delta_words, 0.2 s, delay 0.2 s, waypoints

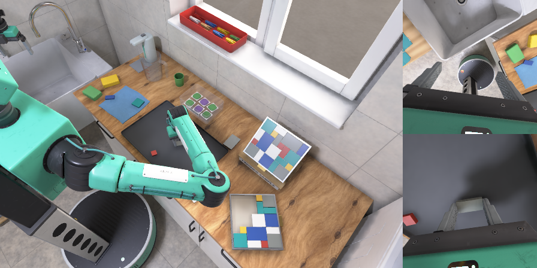R -99 1043 661, 0 100 0, 95 0 31, 51. L -855 762 976, 0 100 0, 100 0 9, 110. Base. Camera 1065, 0 83 56, 100 0 0

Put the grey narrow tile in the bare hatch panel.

R right 62 up 40 near 73 tipaway 0 close 5 L right 0 tipaway 0 B500500500
